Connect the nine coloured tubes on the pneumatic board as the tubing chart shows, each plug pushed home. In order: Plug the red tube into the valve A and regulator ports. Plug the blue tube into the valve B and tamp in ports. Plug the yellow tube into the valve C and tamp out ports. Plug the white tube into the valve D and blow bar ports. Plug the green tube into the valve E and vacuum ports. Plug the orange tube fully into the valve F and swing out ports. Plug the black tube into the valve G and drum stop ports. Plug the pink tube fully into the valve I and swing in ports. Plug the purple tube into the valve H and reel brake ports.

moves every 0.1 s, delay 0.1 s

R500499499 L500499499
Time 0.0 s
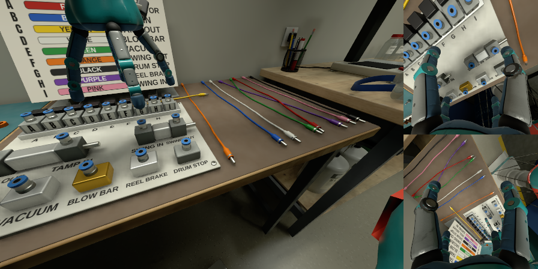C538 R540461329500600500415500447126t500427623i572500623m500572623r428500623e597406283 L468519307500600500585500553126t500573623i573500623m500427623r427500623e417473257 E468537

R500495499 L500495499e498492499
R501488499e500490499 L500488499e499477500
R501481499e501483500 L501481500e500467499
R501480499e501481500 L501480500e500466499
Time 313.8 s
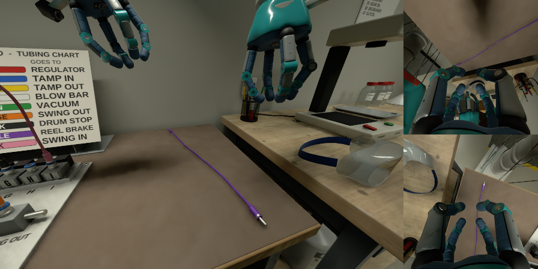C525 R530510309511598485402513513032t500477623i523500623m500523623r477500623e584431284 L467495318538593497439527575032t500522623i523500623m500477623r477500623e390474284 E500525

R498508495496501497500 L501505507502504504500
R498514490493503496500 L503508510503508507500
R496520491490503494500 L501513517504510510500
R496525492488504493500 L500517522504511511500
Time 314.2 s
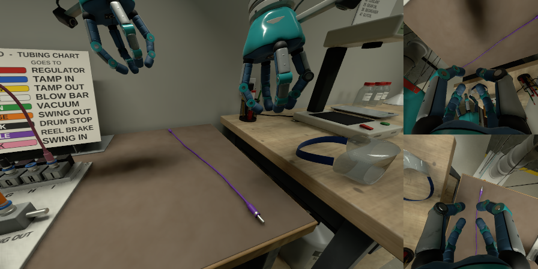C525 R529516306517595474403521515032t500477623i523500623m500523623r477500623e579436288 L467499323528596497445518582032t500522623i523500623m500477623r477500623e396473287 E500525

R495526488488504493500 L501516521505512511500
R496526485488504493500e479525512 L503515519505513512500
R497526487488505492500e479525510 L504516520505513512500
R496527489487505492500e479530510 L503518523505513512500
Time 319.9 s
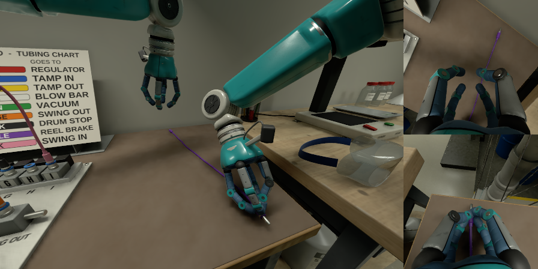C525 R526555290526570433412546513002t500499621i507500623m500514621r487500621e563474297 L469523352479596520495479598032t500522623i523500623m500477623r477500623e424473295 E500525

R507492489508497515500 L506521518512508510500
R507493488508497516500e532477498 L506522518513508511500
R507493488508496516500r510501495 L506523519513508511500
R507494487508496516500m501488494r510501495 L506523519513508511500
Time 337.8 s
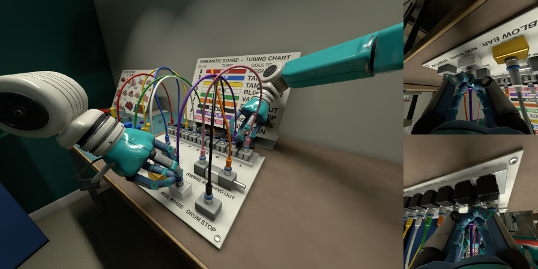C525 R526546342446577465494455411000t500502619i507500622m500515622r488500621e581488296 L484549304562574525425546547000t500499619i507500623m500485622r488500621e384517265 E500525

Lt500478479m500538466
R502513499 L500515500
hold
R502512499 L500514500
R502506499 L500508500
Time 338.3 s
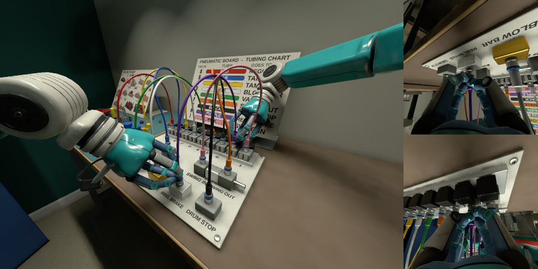C525 R526546342446577465494455411000t500502619i507500622m500515622r488500621e581488296 L484549304562574525425547547000t500498619i507500623m500485622r488500621e384517265 E500525

R501500498 L501502500
R501499498 L501501500
hold
hold
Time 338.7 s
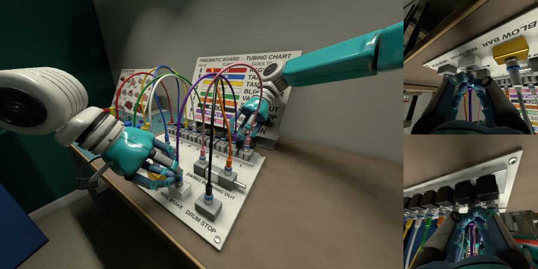C525 R526546341447577465494455411000t500502619i507500622m500515622r488500621e582487295 L484549303561576524424546546000t500499619i507500623m500485622r488500621e384516265 E500525

Rt500519482i465500465m500465470r531500473 L501500500t500481483i465500465m500535471r532500473
R501498498t500503494i481500484m500479486r517500488 L501499500t500497494i481500484m500521486r518500487
R501497498t500483502i506500498m500499498r497500500 L501498500t500516503i506500498m500501499r498500500
R502496498t500480503i515500501m500507501r489500502 L500497499t500521504i515500501m500492501r490500502
R502495499t500478506m500509502r488500503 L499496499t500521505i515500502m500491502r488500503
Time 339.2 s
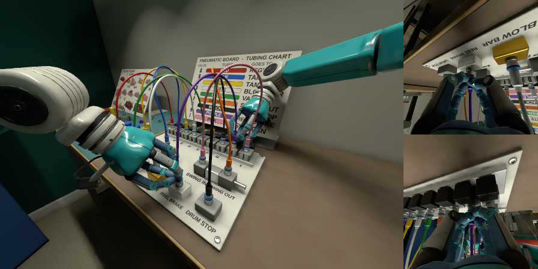C525 R526546341447577464494455411005t500497618i510500621m500515621r487500621e583487295 L484549303560576523424546546006t500504619i509500621m500485621r487500621e384516265 E500525

R501495500t500486504i511500502m500509502r488500503 Lm500490502r487500503
Rm500508502r494500502 Lt500506501m500495501r494500501
Rt500497500r499500500 Li502500500m500499500r499500500
L500498499m500501500
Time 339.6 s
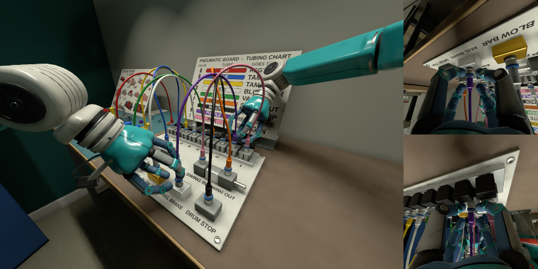C525 R527545341447577464495454411033t500478623i522500623m500524624r476500624e582487295 L484548303560577523424546546033t500522623i522500623m500476623r476500624e384516266 E500525

Rm500502500
R501497499m500501500r501500500 Lm500501500r501500500
R502494500m500500499r501500500 L498496498
R504489501m500499499 L496493497
R507482503e503488501 L492489496
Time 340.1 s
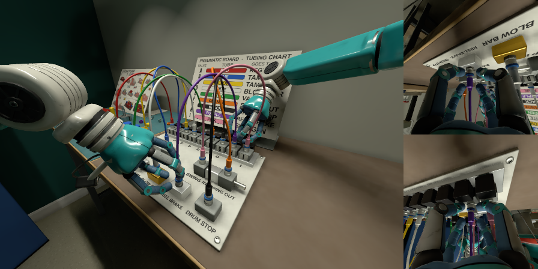C525 R527544341447577464495454411034t500477623i522500623m500525623r477500623e583486295 L483547303560577523424546546032t500523623i522500623m500477623r477500623e383515265 E500525

R509476505m500499500 L489485495
R511470508500501500500m500499500 L486478495500502501500
R513465509500502500500m500498500 L484472495500504502500
R516460510500504500500 L482465495499506502500
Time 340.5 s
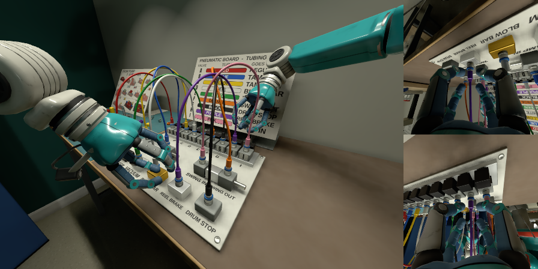C525 R531533344446577465494454411033t500477623i522500623m500524623r477500623e584479296 L478540301560577522424545547032t500523623i522500623m500477623r477500623e378508265 E500525

R516458508500505500500 L480462496499508502500
R517461498500507499500e527475493 L481462498500509501500
R518467486500510498500e546473485 L482465501500509500500e489478497
R520474476501513497500e555475478 L484469505500509499500
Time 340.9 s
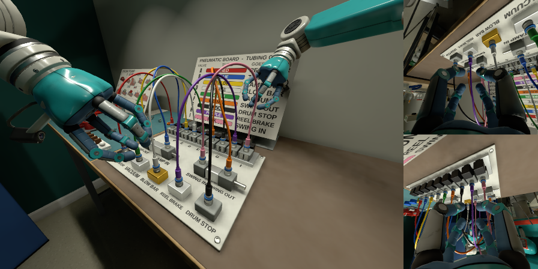C525 R538517346444577470485455412032t500477623i522500623m500523623r477500623e596469292 L470525300560578515429544556032t500523623i522500623m500477623r477500623e372496264 E500525

R519480469501514497500e555478471 L485473506500509498500
R519481465501515496500e551477466 L485474508500509498500
R520480461501516496500e547475461 L484472508500510497500
R520480461501516496500 L484472508500510497500
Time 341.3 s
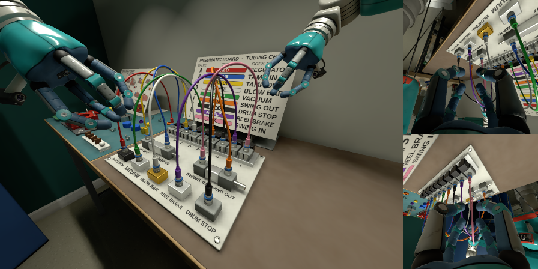C525 R547508333444581484463458417032t500477623i522500623m500523623r477500623e618458278 L463513303564577506439546565032t500523623i522500623m500477623r477500623e369490263 E500525

R518482462501515496500 L484474508500509497500
R514485470500511497500 L488478507501507498500
R510489478500508498500 L492484505501505499500
R505493488500504499500 L495491503500502499500
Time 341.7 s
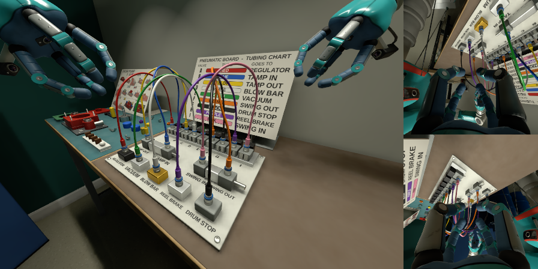C525 R554502319446584497445462426032t500477623i522500623m500523623r477500623e630451264 L457503306567574498449547572032t500523623i522500623m500477623r477500623e369487264 E500525

L498496500
L500498499500500500500
R500498499500500500500
hold
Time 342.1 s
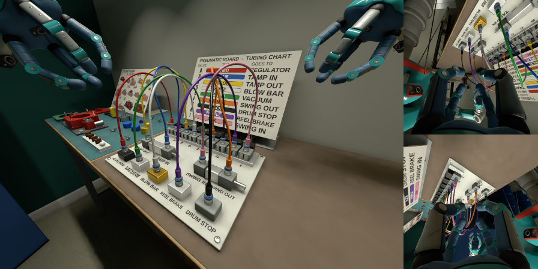C525 R555501318446584498443462427032t500477623i522500623m500523623r477500623e630451263 L456501306567574497450548573032t500523623i522500623m500477623r477500623e369487263 E500525

R500498499
hold
hold
hold
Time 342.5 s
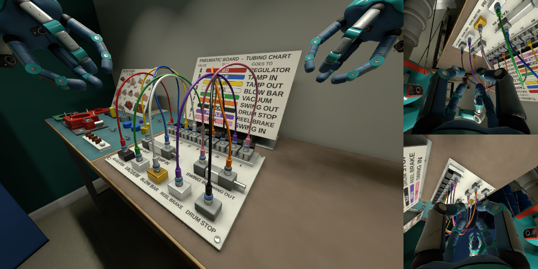C525 R555501317446584498443462427032t500477623i522500623m500523623r477500623e630451263 L456501306567574497450548573032t500523623i522500623m500477623r477500623e369487264 E500525

hold
hold
hold
hold
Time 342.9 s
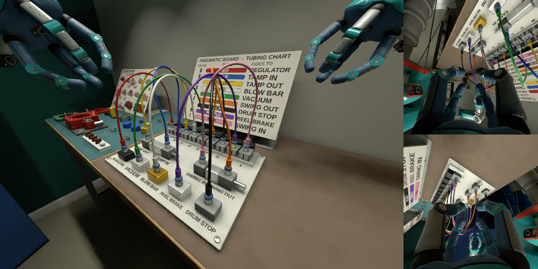C525 R555501317446584498443462427032t500477623i522500623m500523623r477500623e630451263 L456501306567574497450548573032t500523623i522500623m500477623r477500623e369487264 E500525

hold
hold
hold
hold
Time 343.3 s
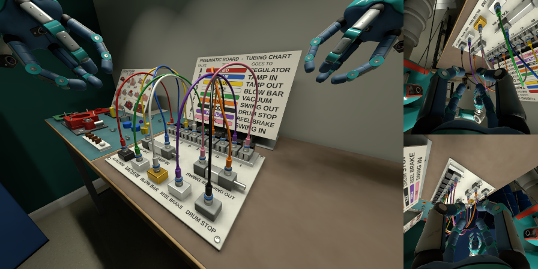C525 R555501317446584498443462427032t500477623i522500623m500523623r477500623e630451263 L456501306567574497450548573032t500523623i522500623m500477623r477500623e369487264 E500525

hold
hold
hold
hold
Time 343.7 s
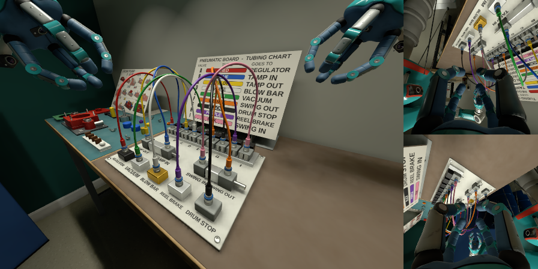C525 R555501317446584498443462427032t500477623i522500623m500523623r477500623e630451263 L456501306567574497450548573032t500523623i522500623m500477623r477500623e369487264 E500525

done
